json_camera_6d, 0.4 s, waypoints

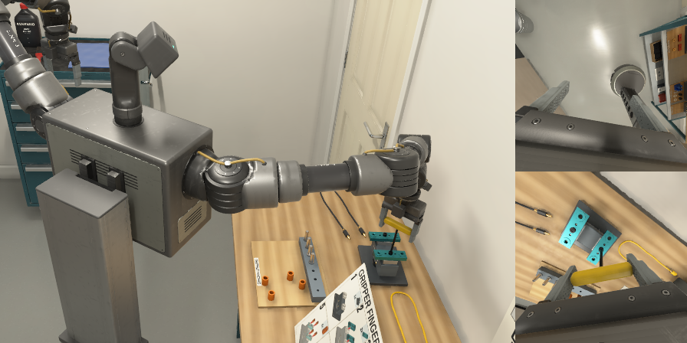R 414 174 1560, -6 82 57, 76 41 -51, 89. L -623 -304 1690, -6 82 57, 87 32 -37, 110. Base. Camera 1201, 6 -82 -57
{"right": {"position": [0.414, 0.174, 1.560], "rotation": [0.647, -0.402, 0.648, 0.760, 0.407, -0.506], "gripper": 0.089}, "left": {"position": [-0.623, -0.304, 1.690], "rotation": [0.483, -0.475, 0.736, 0.873, 0.323, -0.365], "gripper": 0.110}, "base": [0.000, 0.000, 0.000]}

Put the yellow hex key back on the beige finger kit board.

{"right": {"position": [0.413, 0.163, 1.552], "rotation": [0.574, -0.439, 0.691, 0.817, 0.369, -0.444], "gripper": 0.079}, "left": {"position": [-0.623, -0.304, 1.690], "rotation": [0.484, -0.475, 0.735, 0.873, 0.323, -0.366], "gripper": 0.110}, "base": [0.000, 0.000, 0.000]}
